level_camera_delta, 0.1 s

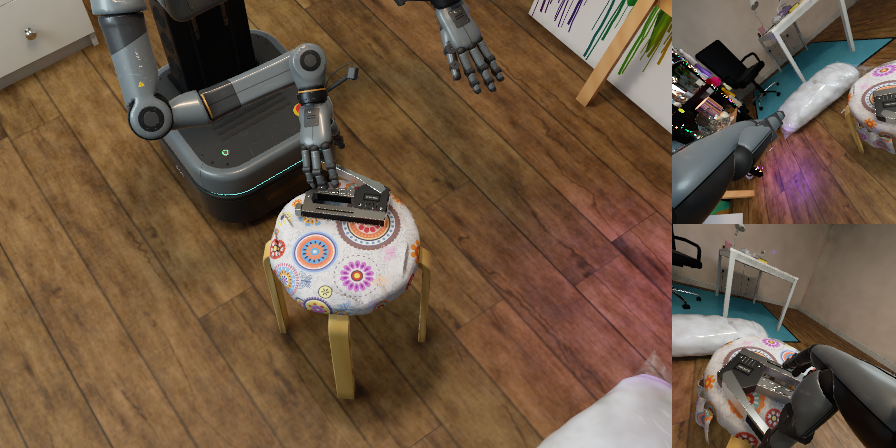R -81 1462 1086, 27 94 -20, -20 -15 -97, 96, tips 17 -13 122, 29 106 123, 6 107 125, -18 107 121. L 176 1339 1238, 0 100 0, -57 0 82, 27, tips 58 -103 74, 33 -140 100, 6 -153 102, -22 -145 97. Camera 1980, -5 84 54, 100 5 0

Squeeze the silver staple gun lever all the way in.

R507519497500499499500t500500500i500500500m500500500r500500500 L500500500t500499500i500497496m500500500r500501500
